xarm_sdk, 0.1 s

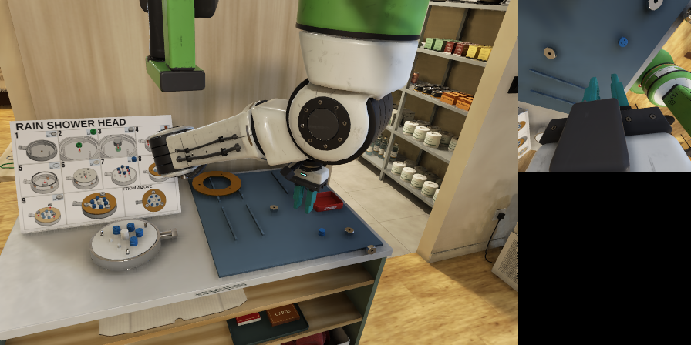R 624 -186 961, 1 -2 -100, -87 -49 0, 25. Base. Camera -5 287 1463, 78 -41 -47, -43 -90 7
arm.set_servo_cartesian([623.9, -185.5, 961.2, -179.9, -1.1, -60.7])
arm.set_gripper_position(222)
base.move(0.0, 0.0, 0.0)

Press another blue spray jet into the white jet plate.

arm.set_servo_cartesian([609.3, -230.0, 945.8, -179.9, -0.6, -60.8])
